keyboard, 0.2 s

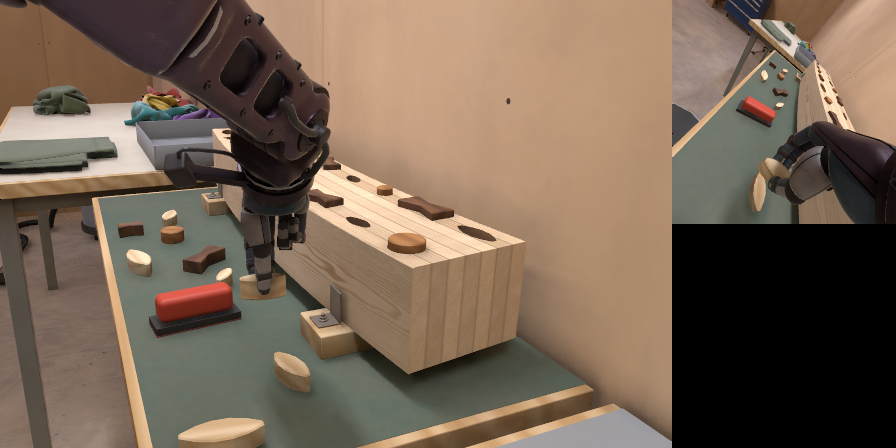R -70 237 561, 0 100 0, -16 1 99, 14, tips 12 25 104, 20 51 106, 5 51 105, -8 35 47, -18 35 43. Base. Camera 1126, 0 31 95, 100 -1 0

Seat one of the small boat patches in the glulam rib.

> d11 r16 w13 e8 x14
